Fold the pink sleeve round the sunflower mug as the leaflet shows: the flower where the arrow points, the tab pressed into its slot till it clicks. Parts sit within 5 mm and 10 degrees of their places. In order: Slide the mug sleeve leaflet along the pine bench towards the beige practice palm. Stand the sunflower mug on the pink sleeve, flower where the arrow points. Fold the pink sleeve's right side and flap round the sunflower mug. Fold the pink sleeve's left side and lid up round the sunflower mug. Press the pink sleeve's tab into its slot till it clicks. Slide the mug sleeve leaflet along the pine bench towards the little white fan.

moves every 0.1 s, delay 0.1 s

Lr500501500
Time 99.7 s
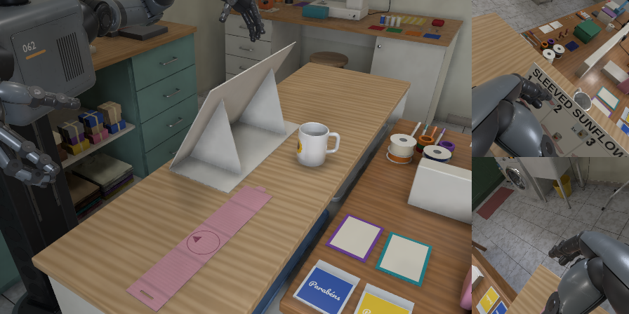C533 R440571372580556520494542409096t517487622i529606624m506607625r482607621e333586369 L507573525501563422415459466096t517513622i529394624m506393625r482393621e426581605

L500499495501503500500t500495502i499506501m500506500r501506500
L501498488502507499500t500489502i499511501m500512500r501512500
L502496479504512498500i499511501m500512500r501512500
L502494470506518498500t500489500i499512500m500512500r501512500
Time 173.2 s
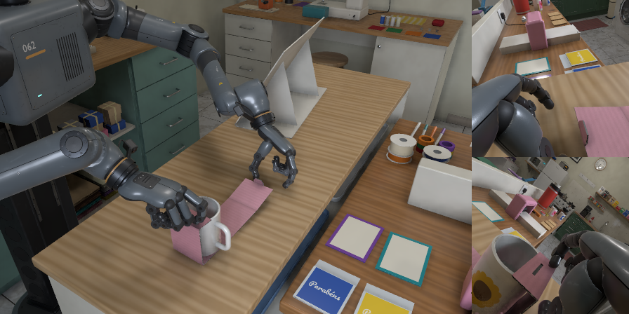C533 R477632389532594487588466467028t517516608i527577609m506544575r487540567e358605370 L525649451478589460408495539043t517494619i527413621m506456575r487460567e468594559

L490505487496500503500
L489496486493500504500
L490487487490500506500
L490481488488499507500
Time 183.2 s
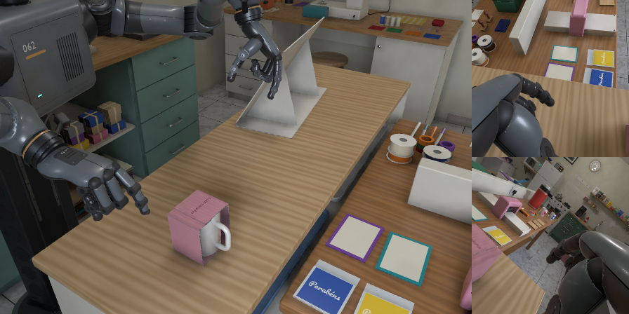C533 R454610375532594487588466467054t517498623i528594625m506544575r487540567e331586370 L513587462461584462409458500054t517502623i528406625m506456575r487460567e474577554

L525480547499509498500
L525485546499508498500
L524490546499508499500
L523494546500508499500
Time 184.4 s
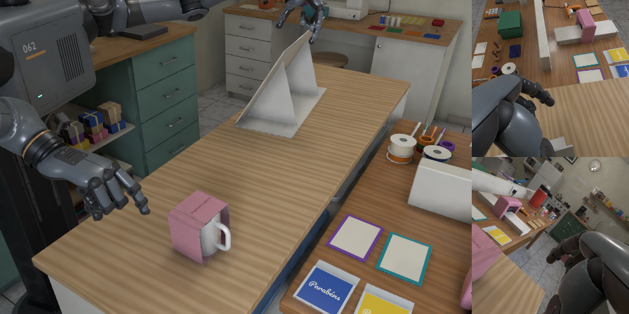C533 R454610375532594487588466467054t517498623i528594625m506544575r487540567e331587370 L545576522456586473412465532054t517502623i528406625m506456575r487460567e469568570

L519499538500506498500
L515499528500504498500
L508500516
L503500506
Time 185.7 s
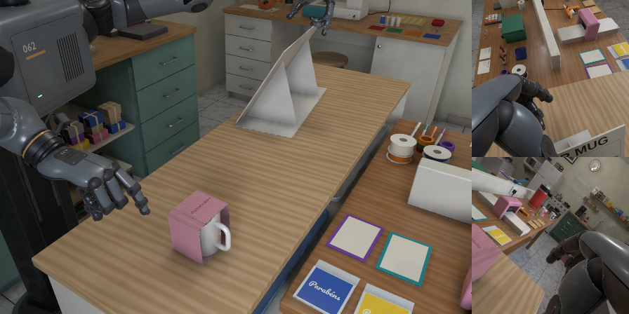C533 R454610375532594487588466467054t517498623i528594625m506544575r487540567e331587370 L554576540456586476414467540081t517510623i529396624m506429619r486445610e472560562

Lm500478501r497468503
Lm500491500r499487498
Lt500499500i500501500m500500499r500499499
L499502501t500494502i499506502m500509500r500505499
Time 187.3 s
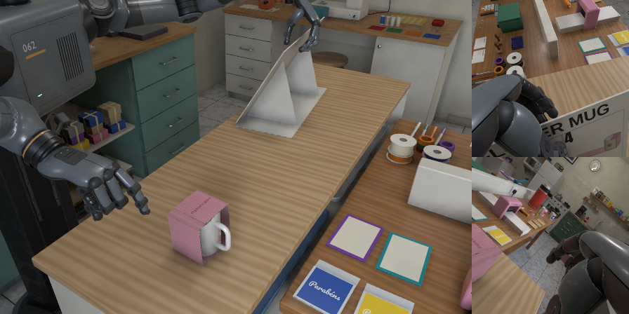C533 R454610375532594487588466467054t517498623i528594625m506544575r487540567e331586370 L546592544456586476414467540031t517477623i526429625m506430625r485430621e463572578

Lt500501500i500501500
Lt500498500i500502500m500501500r500502500
Lt500502500i500499500r500503500
Lt500496500i500505500m500505500r500505500
Li500505500m500505500r500505500
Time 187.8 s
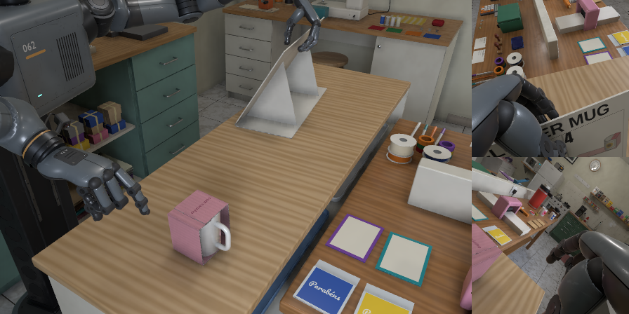C533 R454610375532594487588466467054t517498623i528594625m506544575r487540567e331586370 L547592544456586476414467540028t517476623i525432625m506431625r486432621e463572578

Lm500505500r500505500
Lt500496500i500505500m500505500r500505500
Li500505500m500505500r500505500
Lt500497500i500505500m500505500r500505500
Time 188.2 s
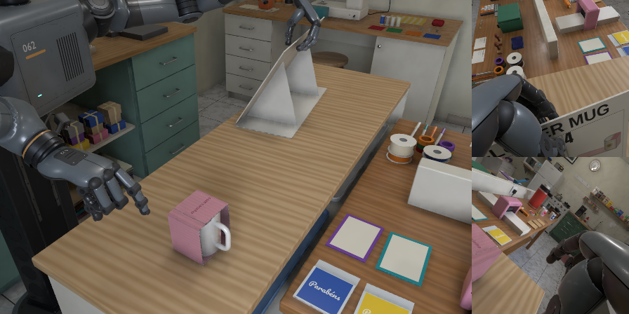C533 R454610375532594487588466467054t517498623i528594625m506544575r487540567e331586370 L547592544456586476414467540019t517473623i525437625m506437625r486438621e463572578

Lt500497500i499506500m500505500r500505500
Lt500496500i499506500m500505500r500505500
Li499506500m500505500r500505500
Lt499496501i500505500m500505500r500504500
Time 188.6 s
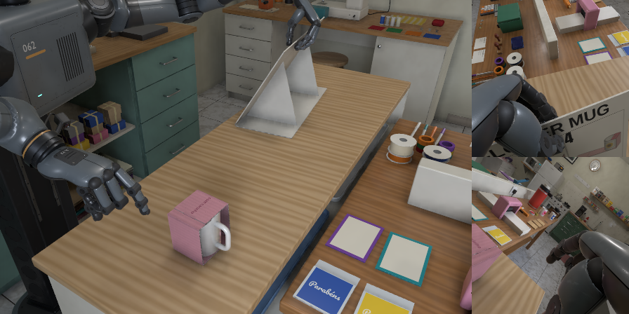C533 R454610375532594487588466467054t517498623i528594625m506544575r487540567e331586370 L547592544456586476414467540009t517469623i524444625m506443625r487444621e463572578

L499500500t499496501i500502500m500504500r500503500
Lt500495500i500501499
Lt500493499
L500500500t501493498i500506498m500502499r500504500
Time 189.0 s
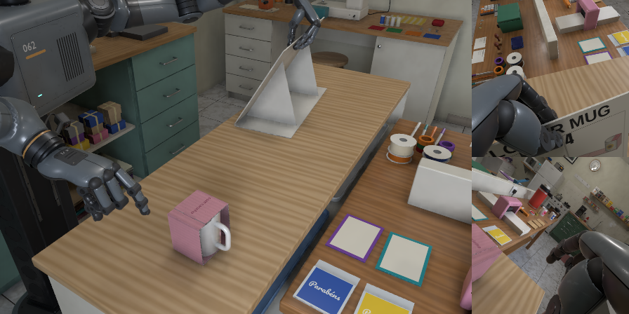C533 R454610375532594487588466467054t517498623i528594625m506544575r487540567e331586370 L546592544456586476414467540001t517465624i524447625m506448625r487448621e463572578

Lt501486495i499511496m500505497
Lt503479492i499515495m500507496r500504498
Lt503478491r500505498
hold
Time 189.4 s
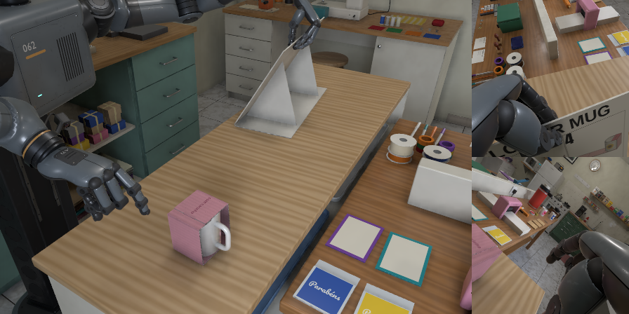C533 R454610375532594487588466467054t517498623i528594625m506544575r487540567e331586370 L547592544456586476415467540000t517463624i524449625m506449624r487450621e463572578

Lr500504498
L498499498
L496499494r500505498
L491498486
L485498476500501500500
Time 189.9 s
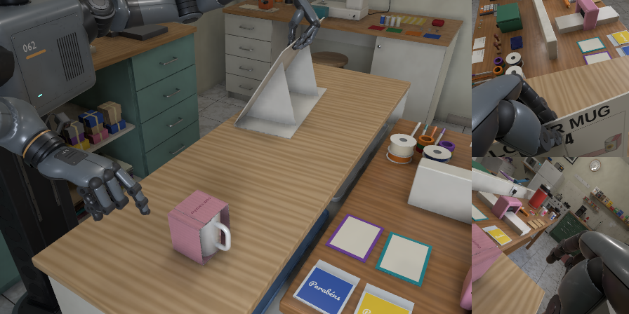C533 R454610375531594487588466467054t517498623i528594625m506544575r487540567e331586370 L546592543456586476415467540000t516463624i524449625m506449624r487450621e463572579

L480498470
L478498467
L477499467500500500500
L478499467
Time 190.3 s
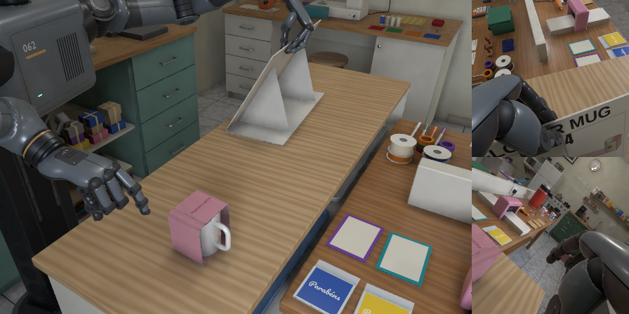C533 R454610375531594487588466467054t517498623i528594625m506544575r487540567e331586370 L538591531455586476415467541000t516463624i524449625m506449624r487450622e460575582

L478499467500501500500
L478499466
L478498466
L479497466
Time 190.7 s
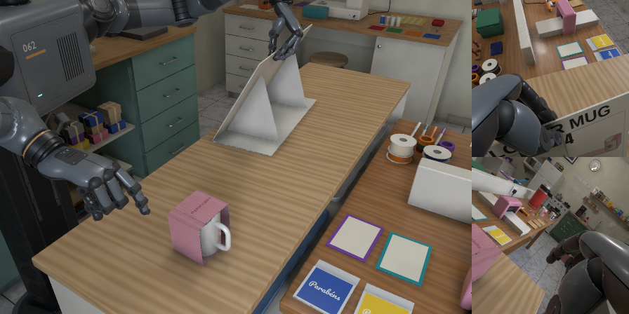C533 R454610375531594487588466467054t517498623i528594625m506544575r487540567e331586370 L529591517455587477415467542000t516463624i524449625m506449624r487450622e459577583

L479498466500501500500
L478499465
L478501465
L479501465
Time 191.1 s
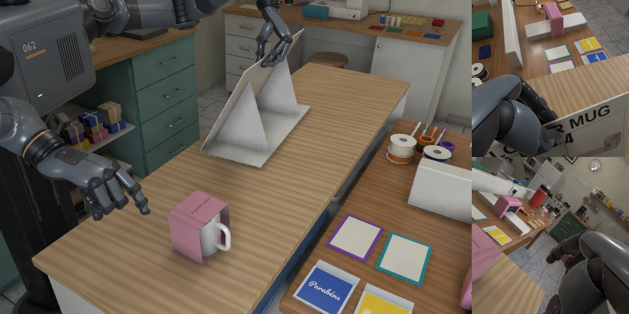C533 R454610375531594486588466467054t517498623i528594625m506544575r487540567e331586370 L520591502455586478416467543000t516463624i524449625m506449624r487450622e461579581

L478501465500501500500
L477500466t503479492m500505498r500506497e507500490
L478500468
L480499471
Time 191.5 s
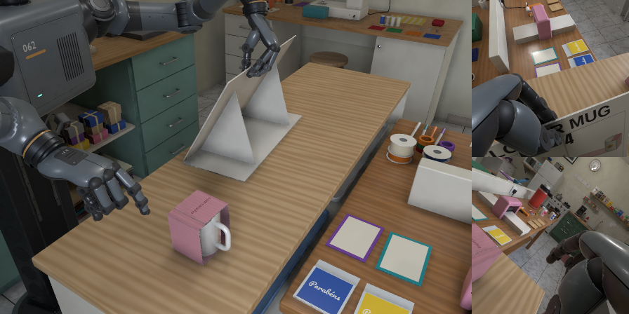C533 R454610375531594487588466467054t517498623i528594625m506544575r487540567e331586370 L510592486455587478416467544000t516463624i524449625m506449624r487450622e464580576

L485500478
L491501487
L496501494
hold
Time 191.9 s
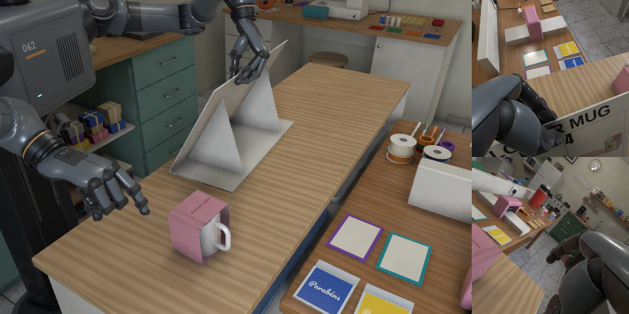C533 R454610375532594487588466467054t517498623i528594625m506544575r487540567e331586370 L504592477455586478416467544000t516463624i524449625m506449625r487450622e466581572

hold
hold
L500501500500501500500t502486495i499508496m500503498r500504498
L500502500t500497499i500502499m500501499r500501500
Lt500501500i500499500m500499500r500499500
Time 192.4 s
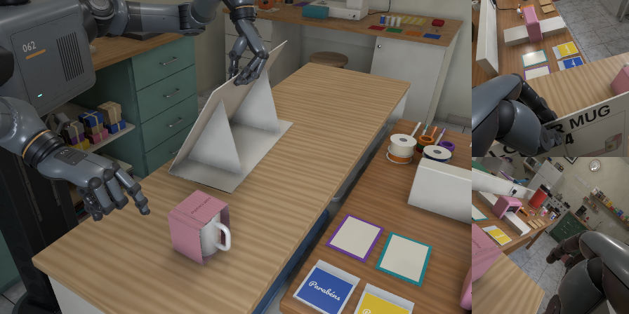C533 R454610375532594487588466467054t517498623i528594625m506544575r487540567e331586370 L503592476455586478416467544000t516463624i524449625m506449625r487450621e466581572

L500501500t500501500i500498500m500498500r500498500
L502496498t500501500i500498500m500497500r500497500
L505489496t500502500i500497500m500497500r500497500
L510479494t500506499i501491500m500491500r499492500
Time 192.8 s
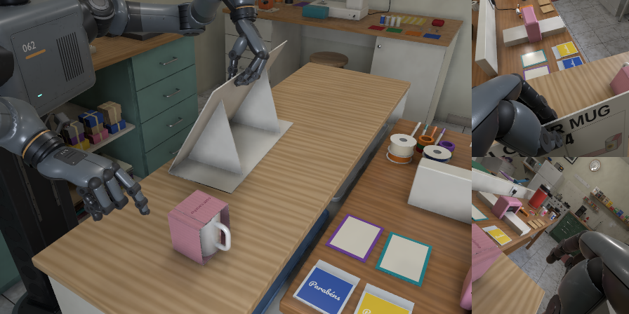C533 R454610375532594487588466467054t517498623i528594625m506544575r487540567e331586370 L504592476454586478417467544002t516466624i524447625m506447624r487449622e467581571

L513472494t500511499i501486500m500487500r499485499
L510465494t500515500i502483500m500483500r498481499
L506461495t500517500i502482500m500484500r498480500
L504466498t500517500i502482500m500482500
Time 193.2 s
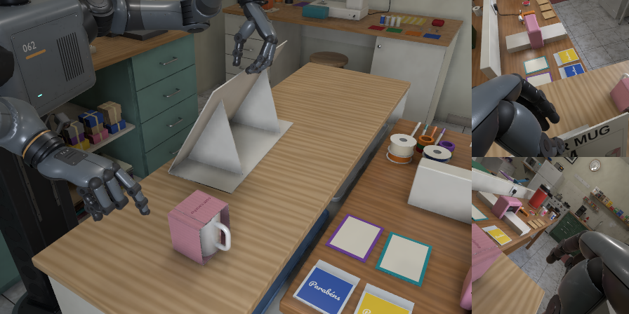C533 R454610375532594487588466467054t517498623i528594625m506544575r487540567e331586370 L508580473454586478417467544024t516475623i525434625m506435624r486435621e471575565

L502475499t500518500i502482500m500481500r498482500
L501487500t500518500i502482500m500481500r498483500
Lt500512500m500487500r499485500
L500500500t500505500
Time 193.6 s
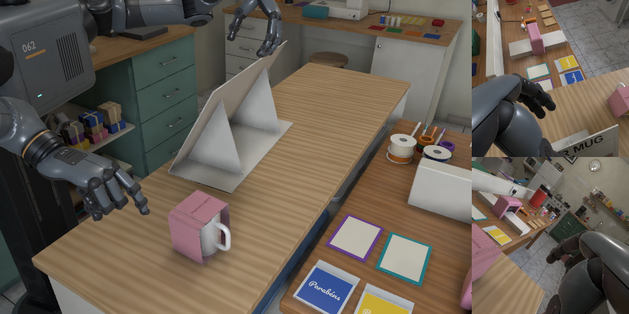C533 R454610375532594487588466467054t517498623i528594625m506544575r487540567e331586370 L509569473455586478417467544068t516497624i527411625m506412625r484413621e473570560

hold
hold
hold
hold
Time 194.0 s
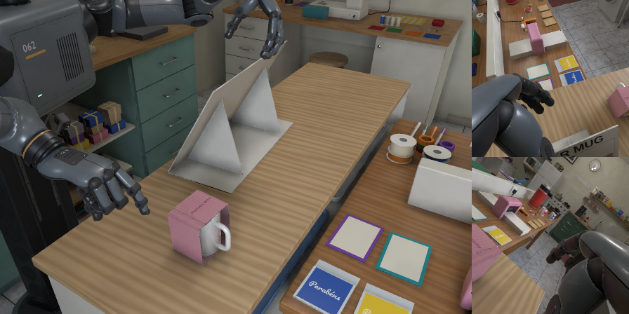C533 R454610375532594487588466467054t517498623i528594625m506544575r487540567e331586370 L509569473455586478417467544080t516502624i528405625m506405624r483405621e473570560

hold
hold
hold
hold
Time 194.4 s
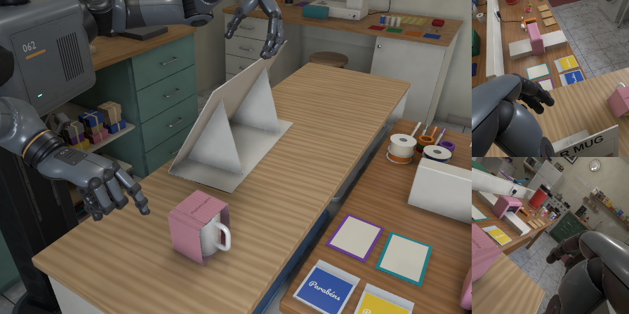C533 R454610375532594487588466467054t517498623i528594625m506544575r487540567e331586370 L510569473455586478417467544080t516502624i528405625m506405624r483405621e473570560

hold
hold
hold
hold
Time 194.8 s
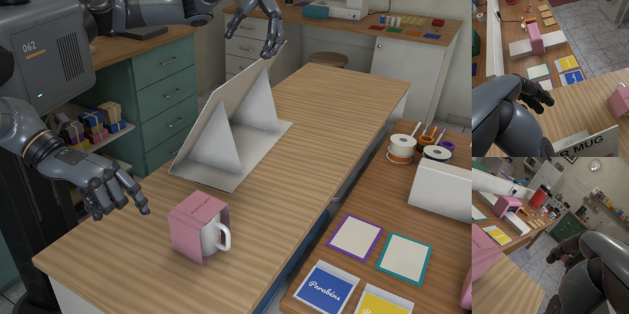C533 R454610375532594487588466467054t517498623i528594625m506544575r487540567e331586370 L509569473455586478417467544080t516502624i528405625m506405624r483405621e473570560

done
